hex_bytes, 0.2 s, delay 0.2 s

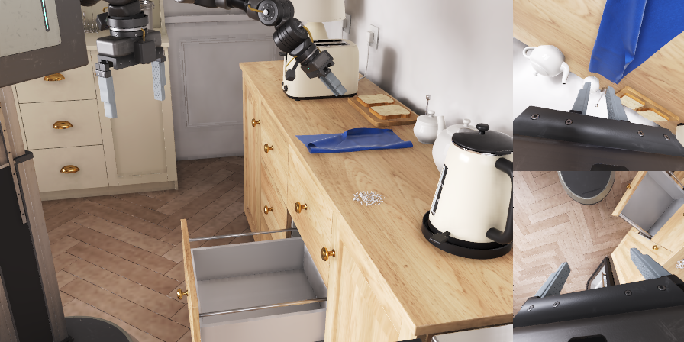R -219 299 923, 0 100 0, 56 0 83, 110. L 234 442 1461, 68 73 -10, -23 34 91, 29. Camera 1462, 0 43 90, 100 0 0

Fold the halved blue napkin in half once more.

8008008008008008000009FD79489A6D989F92DBD4
